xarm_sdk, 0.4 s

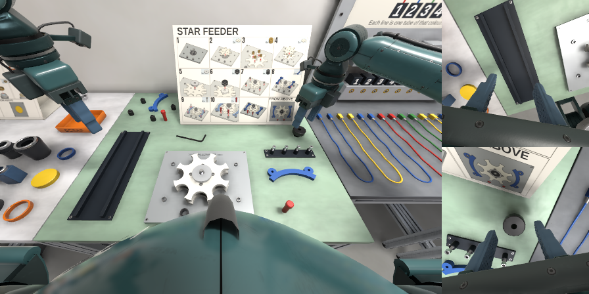R 496 -262 63, 2 1 -100, 49 -87 0, 58. L 371 290 161, -1 0 -100, -56 -83 0, 57. Base. Head 0 49. Camera 107 0 376, 66 0 -75, 0 -100 0
right.set_servo_cartesian([495.7, -261.5, 62.6, -179.8, -1.3, 29.5])
right.set_gripper_position(446)
left.set_servo_cartesian([370.8, 290.3, 160.7, 179.8, 0.4, -34.3])
left.set_gripper_position(441)
base.move(0.0, 0.0, 0.0)
head.move(0.0, 48.7)

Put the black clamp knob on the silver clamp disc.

right.set_servo_cartesian([491.0, -260.6, 30.6, -179.8, -1.2, 29.5])
left.set_servo_cartesian([370.8, 290.1, 160.8, 179.8, 0.4, -34.3])
base.move(-0.1, -0.1, 0.0)
head.move(-0.1, 48.6)
